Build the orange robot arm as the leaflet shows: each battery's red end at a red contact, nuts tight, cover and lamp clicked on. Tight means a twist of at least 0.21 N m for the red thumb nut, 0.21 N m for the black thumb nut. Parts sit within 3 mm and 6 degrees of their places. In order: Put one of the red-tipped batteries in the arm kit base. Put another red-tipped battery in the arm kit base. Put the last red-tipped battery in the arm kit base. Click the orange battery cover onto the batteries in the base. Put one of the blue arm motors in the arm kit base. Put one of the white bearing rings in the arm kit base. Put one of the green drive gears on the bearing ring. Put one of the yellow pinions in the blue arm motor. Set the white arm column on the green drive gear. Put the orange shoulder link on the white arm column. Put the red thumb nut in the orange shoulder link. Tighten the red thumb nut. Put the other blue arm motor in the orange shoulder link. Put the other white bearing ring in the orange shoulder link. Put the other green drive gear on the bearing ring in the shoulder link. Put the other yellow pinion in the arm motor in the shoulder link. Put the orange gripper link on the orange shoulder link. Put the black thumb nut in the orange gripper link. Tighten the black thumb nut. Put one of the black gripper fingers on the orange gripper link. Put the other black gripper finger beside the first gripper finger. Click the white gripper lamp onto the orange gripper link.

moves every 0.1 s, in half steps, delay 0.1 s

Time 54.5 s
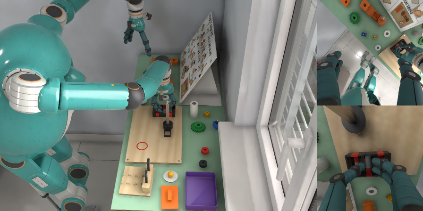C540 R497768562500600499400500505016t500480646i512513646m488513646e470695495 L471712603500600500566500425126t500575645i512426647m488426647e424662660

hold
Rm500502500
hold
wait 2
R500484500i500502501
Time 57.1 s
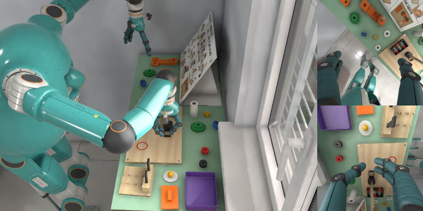C540 R500742496500600500400500503018t500482646i512518646m488517646e467681432 L471712603500600500566500425126t500575645i512426647m488426647e424661660

R503526396e453488433
R503526396
R501526396498498502500
R501528400
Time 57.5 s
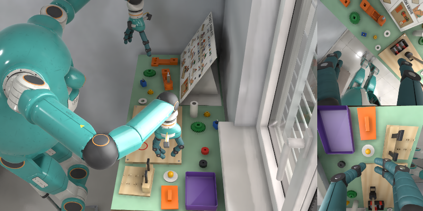C540 R501747473500600500400500502018t500482646i512518646m488517646e457679417 L471712603500600500566500425126t500575645i512426647m488426647e424662660

R502532404500498500500
R503542418
R503550438
R502552460
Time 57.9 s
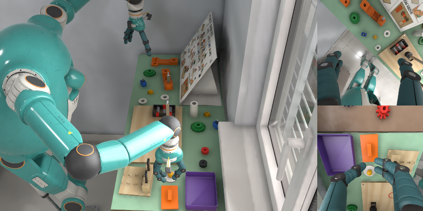C540 R502755454500600500400500500018t500482646i512518646m488517646e447679408 L471712603500600500566500425126t500575645i512426647m488426647e424662660

R500546480
R499534494
R500516498
hold
